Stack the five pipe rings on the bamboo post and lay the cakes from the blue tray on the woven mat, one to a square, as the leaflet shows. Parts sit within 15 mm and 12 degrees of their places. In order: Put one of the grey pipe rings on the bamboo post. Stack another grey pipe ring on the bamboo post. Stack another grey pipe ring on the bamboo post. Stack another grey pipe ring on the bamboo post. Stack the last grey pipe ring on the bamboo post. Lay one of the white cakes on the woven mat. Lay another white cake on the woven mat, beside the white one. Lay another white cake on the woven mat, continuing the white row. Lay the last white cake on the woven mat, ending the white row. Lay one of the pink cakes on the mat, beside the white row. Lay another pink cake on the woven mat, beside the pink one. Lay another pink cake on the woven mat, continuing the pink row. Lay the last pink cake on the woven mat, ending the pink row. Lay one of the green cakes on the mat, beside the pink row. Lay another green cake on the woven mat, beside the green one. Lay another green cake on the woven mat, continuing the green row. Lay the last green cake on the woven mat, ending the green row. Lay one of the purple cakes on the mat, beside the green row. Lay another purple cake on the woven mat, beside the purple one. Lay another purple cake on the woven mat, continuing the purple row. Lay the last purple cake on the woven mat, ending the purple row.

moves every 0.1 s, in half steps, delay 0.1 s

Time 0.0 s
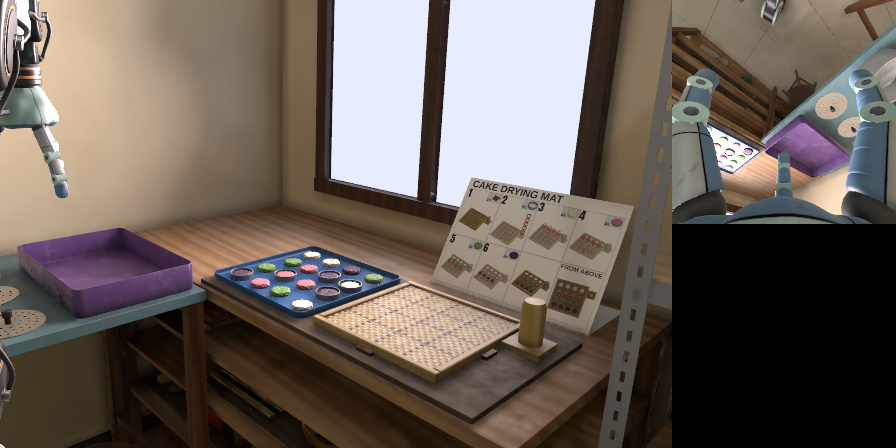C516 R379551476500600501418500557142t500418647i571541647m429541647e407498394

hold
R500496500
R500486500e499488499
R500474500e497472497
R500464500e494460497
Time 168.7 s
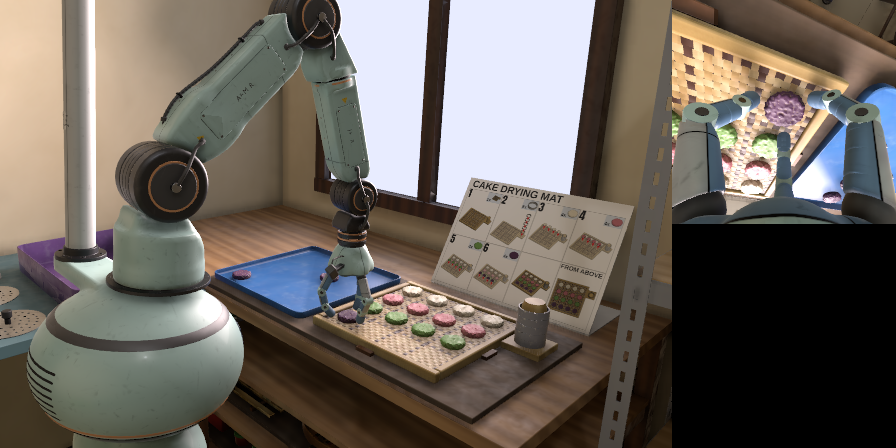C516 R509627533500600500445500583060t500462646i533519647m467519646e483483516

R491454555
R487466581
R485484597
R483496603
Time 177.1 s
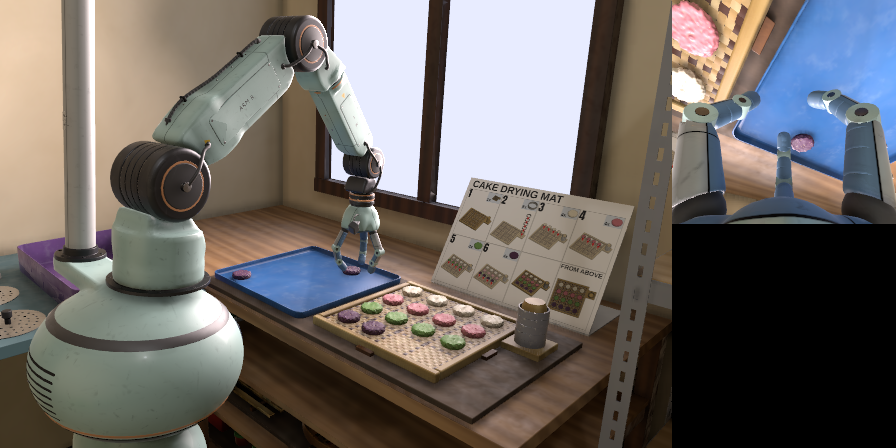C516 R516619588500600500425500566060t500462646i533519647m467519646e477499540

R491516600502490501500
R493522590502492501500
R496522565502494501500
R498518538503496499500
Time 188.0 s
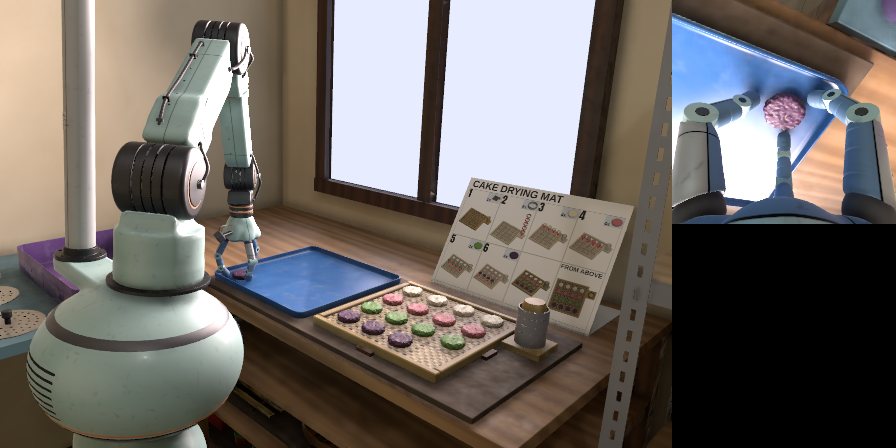C516 R442632600500600500445500583055t500465647i531517647m469518646e441497554

Rt500512500i489494500m510494500
Rt500502499i496498498m503498499
Rt500505497i491495496m508495497
Rt500509495i487492493m512493494
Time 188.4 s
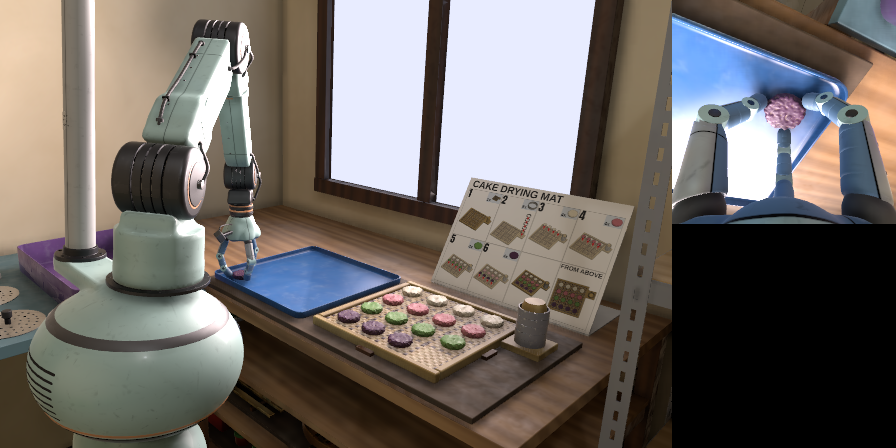C516 R442632600500600500445500583047t500470648i527516648m472516648e441496554

Ri488492495
R500498500i489493496
R500484500t500509497
R500468500m511494496
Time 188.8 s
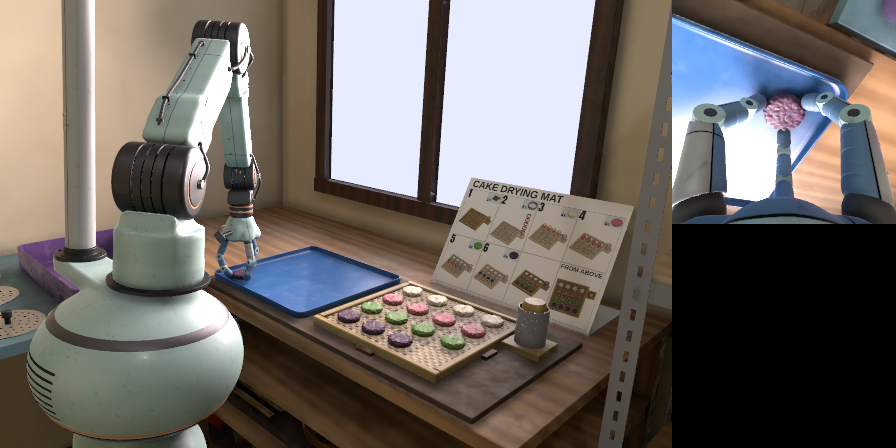C516 R442632600500600500445500583046t500469646i527515647m473516646e441496553

R500456500
R500454500
R500470500
R500490500
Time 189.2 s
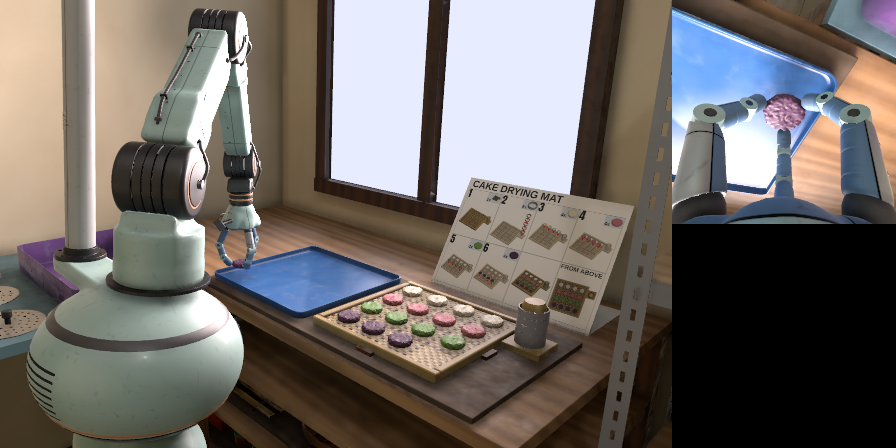C516 R442623600500600500445500583046t500469646i527515647m473516646e440490549

hold
hold
R508498490
R521498478500502500500
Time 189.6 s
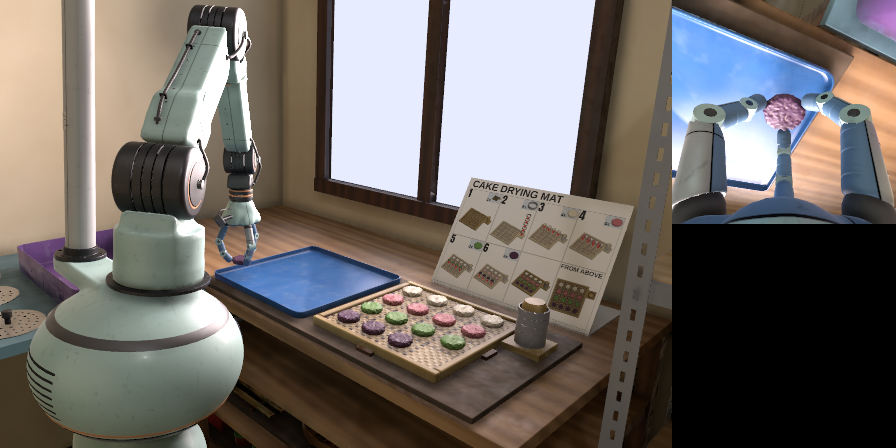C516 R442622600500600500445500583046t500469646i527515647m473516646e440490549

R540496458500504500500
R557494443500506500500
R568494432500508500500
R573496424500510500500
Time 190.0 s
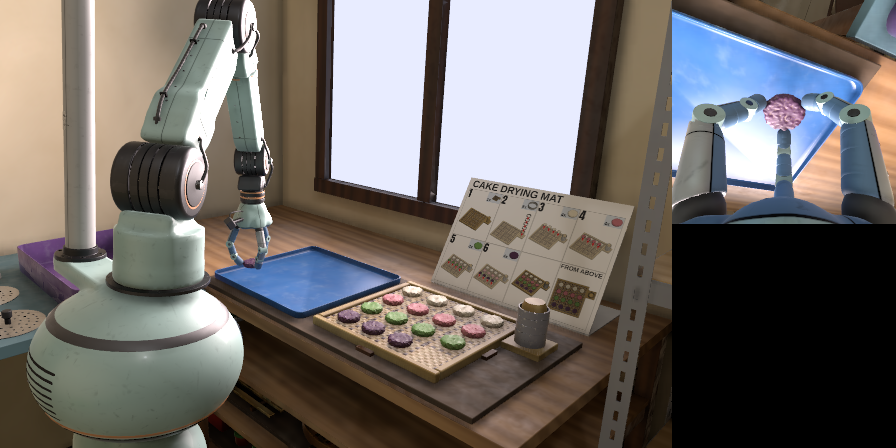C516 R454621587499600500448499586046t500469646i527515647m473516646e447485543

R573498424498512499500
R575498424499512497500
R575500424499512497500
R573500424498514499500
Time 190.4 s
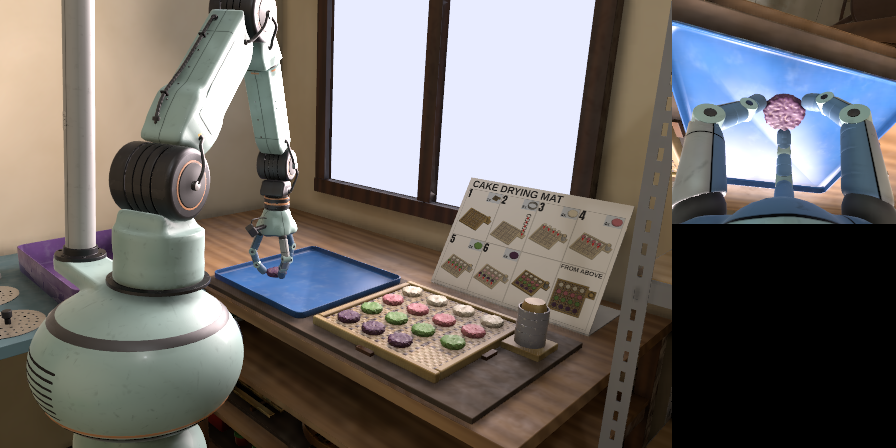C516 R471621570500600500456500590046t500469646i527515647m473516646e457481534

R575500424500516500500
R575500424500516500500
R573500424498516499500
R573500424498518499500
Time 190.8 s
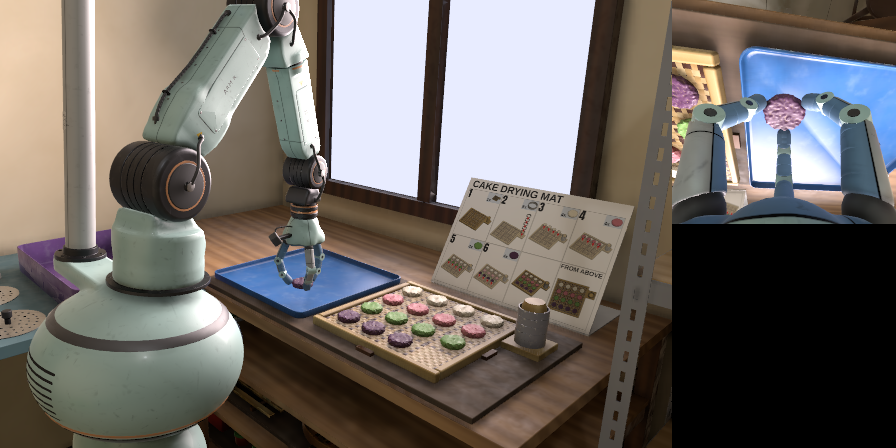C516 R487621553499600501468499595046t500469646i527515647m473516646e467479525

R575500424499518497500
R575500424499516497500
R575500424498516499500
R575500424498516499500
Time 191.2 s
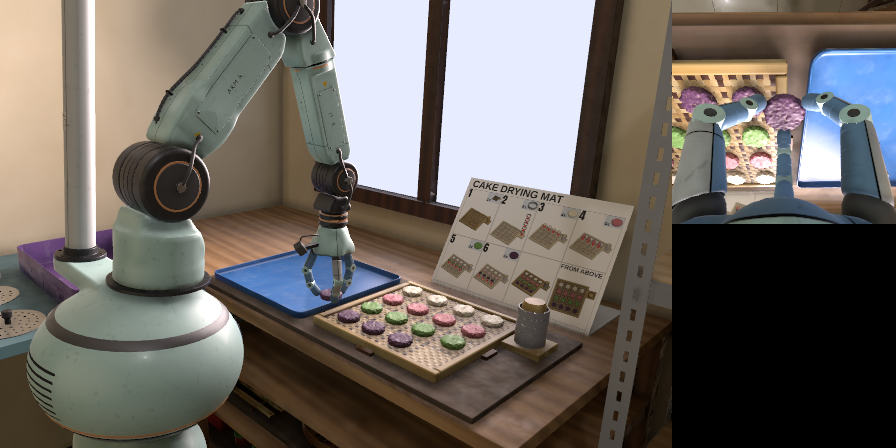C516 R501621539500600501479499598046t500469646i527515647m473516646e475479518

R577500425498516499500
R575500424498516499500
R575500424499514497500
R575500424499512497500
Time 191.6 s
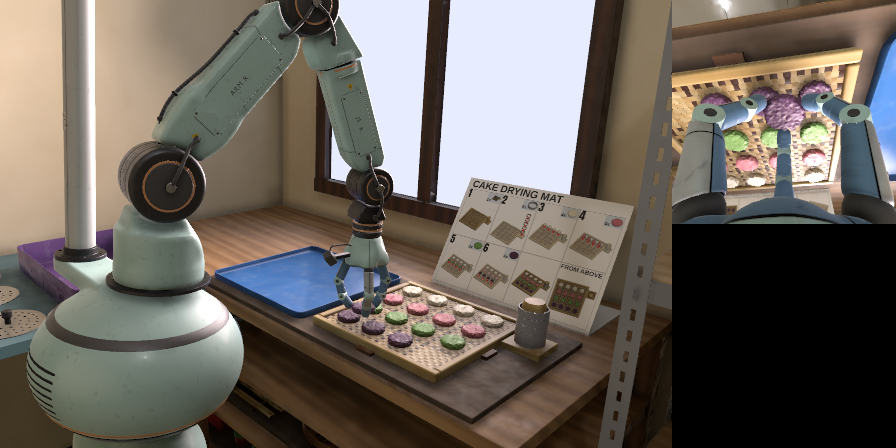C516 R520621519500600501492499600046t500469646i527515647m473516646e486480505

R575500424498512499500
R575502424500510500500
R575506424500508500500m510493496
R572510427498508499500
